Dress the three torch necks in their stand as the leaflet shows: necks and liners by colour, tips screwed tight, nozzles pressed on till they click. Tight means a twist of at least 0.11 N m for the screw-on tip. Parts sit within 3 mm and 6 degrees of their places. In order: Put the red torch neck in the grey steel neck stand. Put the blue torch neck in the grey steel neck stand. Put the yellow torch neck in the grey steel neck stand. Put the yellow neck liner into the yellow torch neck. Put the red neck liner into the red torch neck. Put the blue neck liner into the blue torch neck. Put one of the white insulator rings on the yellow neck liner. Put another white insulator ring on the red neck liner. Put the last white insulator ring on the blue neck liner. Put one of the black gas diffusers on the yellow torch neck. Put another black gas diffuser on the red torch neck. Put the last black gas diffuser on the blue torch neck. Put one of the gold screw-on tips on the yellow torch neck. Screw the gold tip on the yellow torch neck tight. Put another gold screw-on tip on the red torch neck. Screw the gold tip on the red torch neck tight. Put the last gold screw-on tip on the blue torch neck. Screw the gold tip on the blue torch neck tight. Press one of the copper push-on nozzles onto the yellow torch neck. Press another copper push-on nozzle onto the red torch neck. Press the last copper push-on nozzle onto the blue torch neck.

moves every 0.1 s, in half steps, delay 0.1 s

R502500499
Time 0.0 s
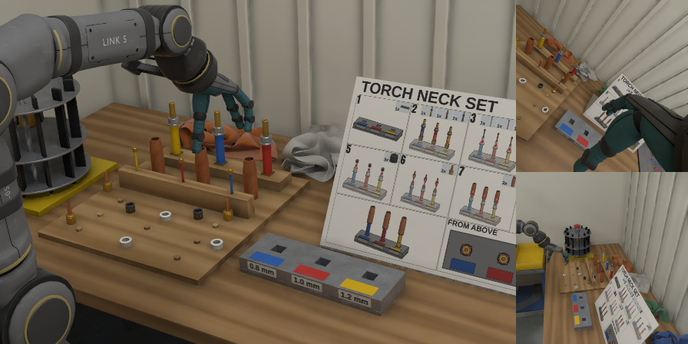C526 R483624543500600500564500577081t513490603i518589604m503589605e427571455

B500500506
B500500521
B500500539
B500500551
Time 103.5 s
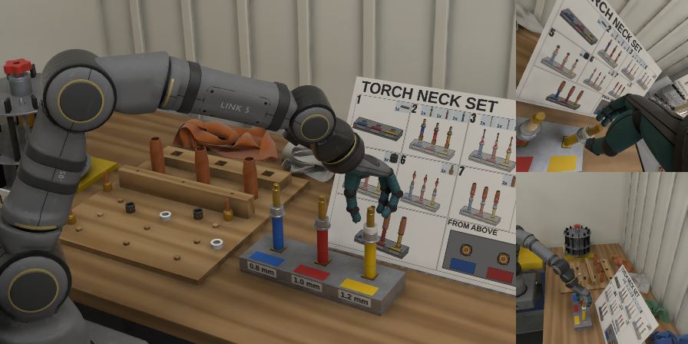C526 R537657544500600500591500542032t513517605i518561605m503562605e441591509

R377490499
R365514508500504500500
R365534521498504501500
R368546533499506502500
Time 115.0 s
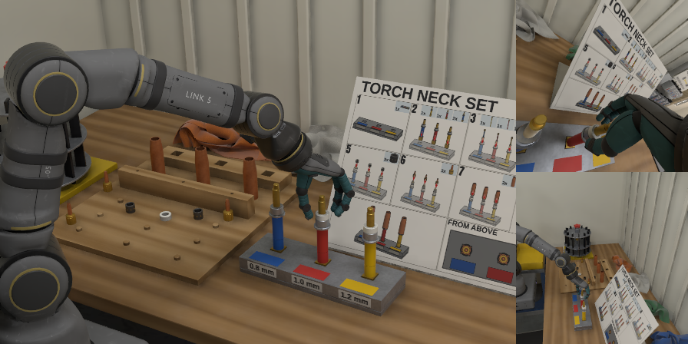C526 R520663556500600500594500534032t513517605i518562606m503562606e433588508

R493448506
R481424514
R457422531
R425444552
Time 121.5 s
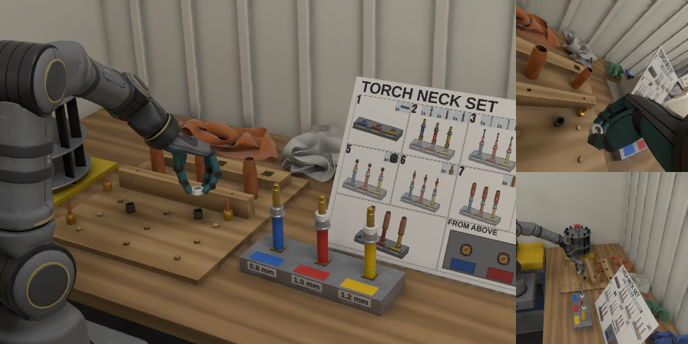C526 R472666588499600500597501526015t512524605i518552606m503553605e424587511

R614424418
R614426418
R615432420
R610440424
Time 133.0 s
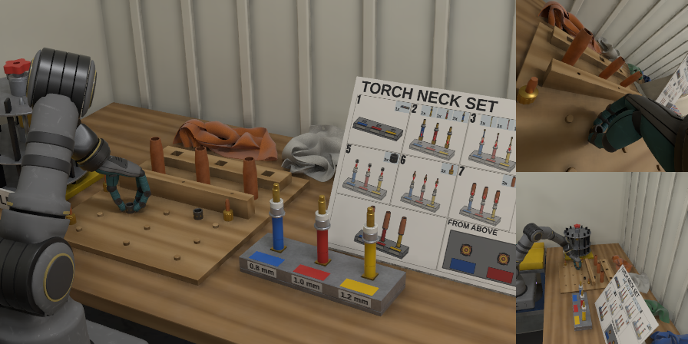C526 R433688612500600500597500526012t513525604i518550605m503550606e430600539

R503484497m500498499
R509466489t501506499
R529444471
R552430448
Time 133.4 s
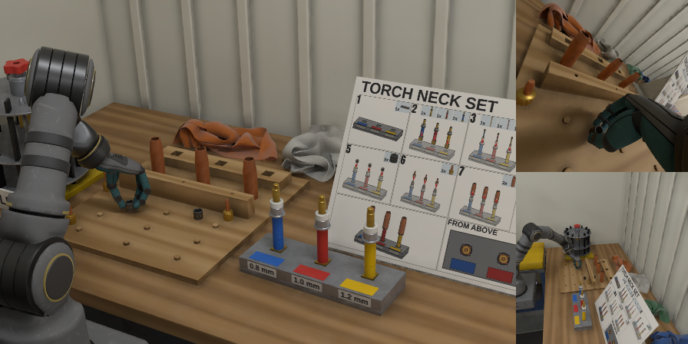C526 R434685611500600500597500526012t513525605i518549605m503549605e429598537

R576424429
R591424417
R601428409t501507498
R607432408t501508498i500495499
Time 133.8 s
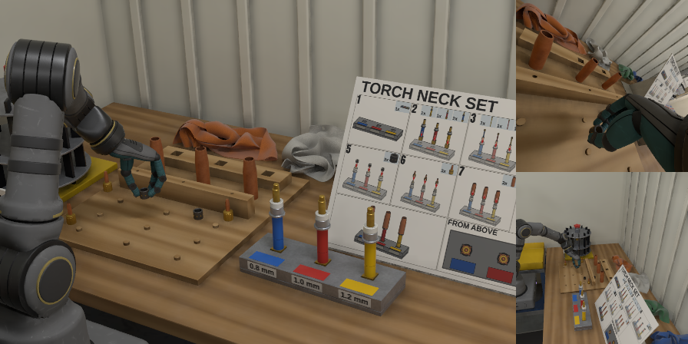C526 R446673600500600501597500526012t513525605i518549605m503549605e426590521

R612436409
R614438410m500497499
R616442411t500507498i499495498
R619444413
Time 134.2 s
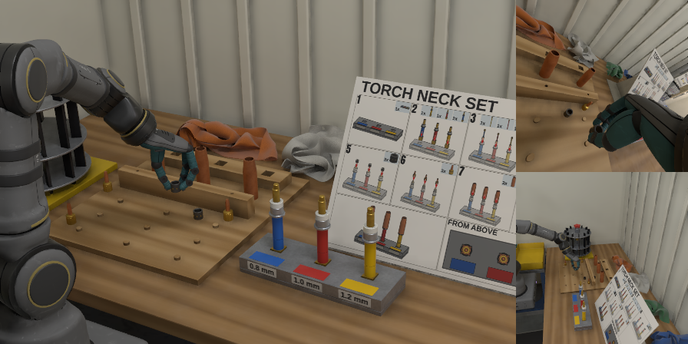C526 R463664586500600500597500526011t513526605i518549606m503549605e418586507

R621448414
R624450416
R626454417
R629458418
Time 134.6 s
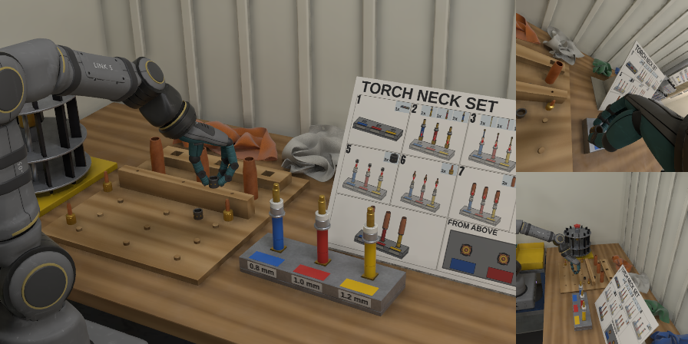C526 R481656573500600500597500526011t513526605i518549605m503549605e415586501

R631462420
R634466421
R636468423
R637472426
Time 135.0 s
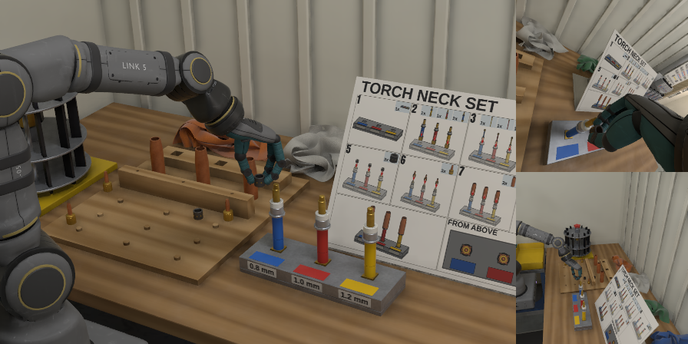C526 R501651561500600500597500526011t513526605i518549605m503549605e419586502

R640478428
R640484430
R639492434
R631500443
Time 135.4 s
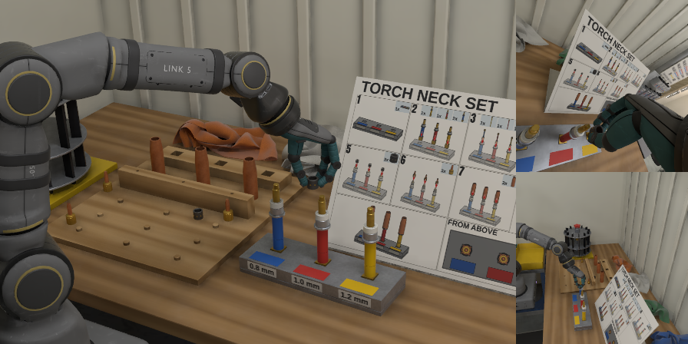C526 R522648551500600500597500526011t513526605i518549605m503549605e429587506

R610510455
R584516466
R552516479
Ri500496499m501498499
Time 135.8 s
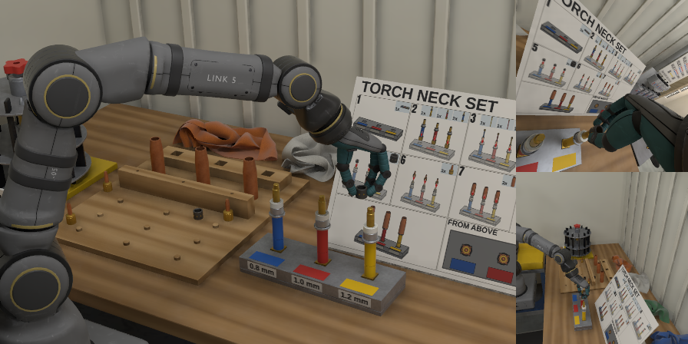C526 R537649544500600500597500526011t513526605i518549605m503549605e439590509

Rt500505498i500497499
hold
hold
Rt500506499
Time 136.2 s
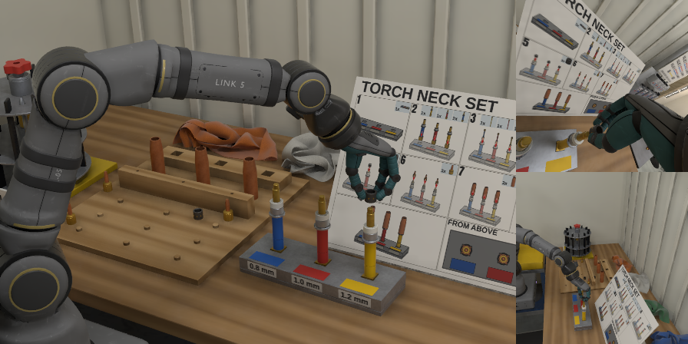C526 R538650544500600500597500526012t513525604i518549606m504550605e440591509

hold
hold
R499500502
hold
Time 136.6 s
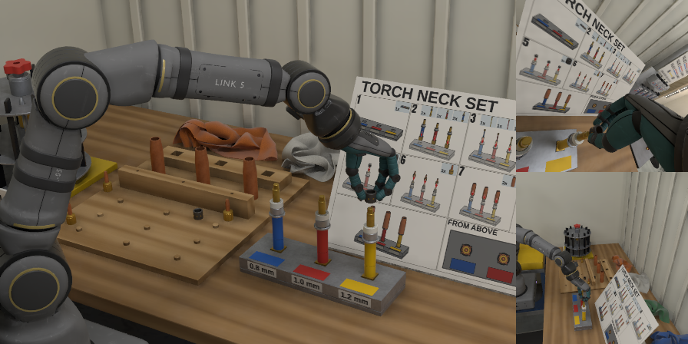C526 R538650544500600500597500526012t513525605i518549606m504550605e440591509

hold
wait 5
R502502501
R502506501t501506499
R502510501
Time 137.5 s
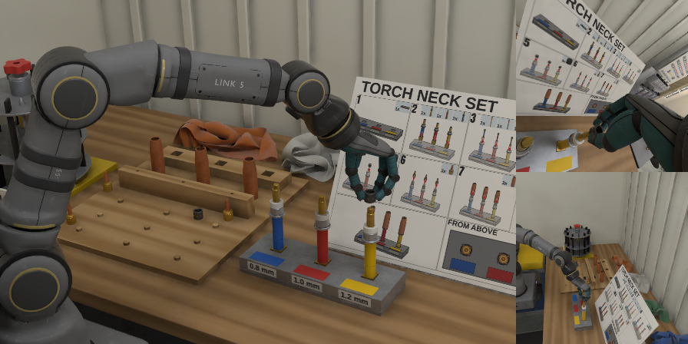C526 R538650544500600500597500526012t513525605i518549606m504550605e440591510

R502516501e507502494
R502518501
R502520501
R500522500
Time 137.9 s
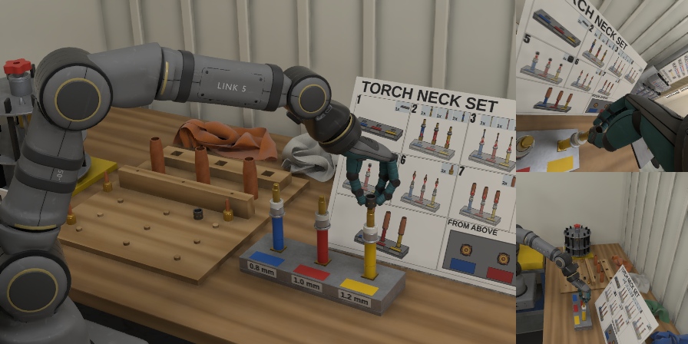C526 R538653544500600500597500526012t513525605i518550606m504550605e441591509

R500522500
R500524500
R500524500
R500526500
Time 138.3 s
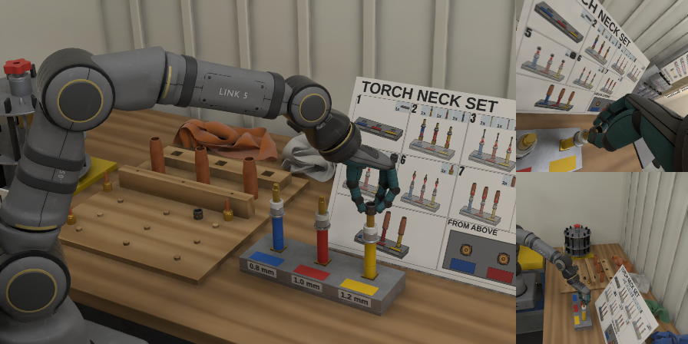C526 R538656544500600500597500526012t513525605i518550606m504550605e442591509

R501524502
R501522502
R501518502
hold
